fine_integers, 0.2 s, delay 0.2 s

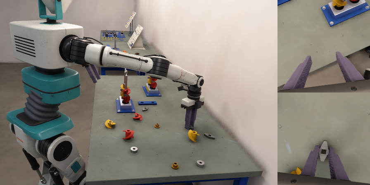R 510 -538 12, 0 0 -100, 97 -24 0, 26. L 466 153 119, 22 -37 -90, -86 -51 0, 67. Base. Camera -541 -990 629, 74 57 -37, 62 -78 5
50988,-53788,1215,24722,19374,75,2556,46558,15283,11915,24911,-14262,5572,6730,0,0,0

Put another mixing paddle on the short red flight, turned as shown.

50869,-52875,3715,24296,19914,71,1407,46576,15268,11906,24913,-14263,5565,6730,-9,-7,1
